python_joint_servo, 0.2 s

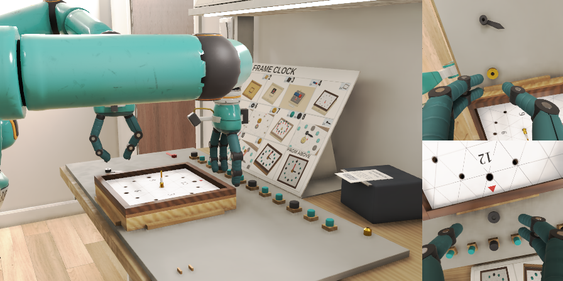R joints 113 35 -75 71 90 -89 -19, 583 -21 59, 0 0 -100, 19 98 0, 86, tips 0 -56 146, 12 47 147, -12 48 147. L joints 126 71 -94 130 -80 74 67, 391 146 85, -1 0 -100, 96 -27 -1, 28, tips 0 23 146, 12 -22 147, -12 -22 146. Torso joints 379. Base. Camera 121 -825 337, 46 86 -22, 88 -47 -1
right.servo_j([1.968, 0.613, -1.307, 1.243, 1.575, -1.554, -0.328])
right.gripper.move(0.086)
right.move_thumb(0.000, -0.056, 0.146)
right.move_index(0.012, 0.047, 0.147)
right.move_middle(-0.012, 0.048, 0.147)
left.servo_j([2.206, 1.240, -1.643, 2.265, -1.399, 1.292, 1.178])
left.gripper.move(0.028)
left.move_thumb(0.000, 0.023, 0.146)
left.move_index(0.012, -0.022, 0.147)
left.move_middle(-0.012, -0.022, 0.146)
torso.move(0.379)
base.move(0.000, 0.000, 0.000)

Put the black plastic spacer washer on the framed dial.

right.servo_j([1.950, 0.610, -1.311, 1.244, 1.561, -1.538, -0.327])
right.gripper.move(0.068)
right.move_thumb(0.000, -0.047, 0.146)
right.move_index(0.012, 0.034, 0.134)
right.move_middle(-0.012, 0.036, 0.136)
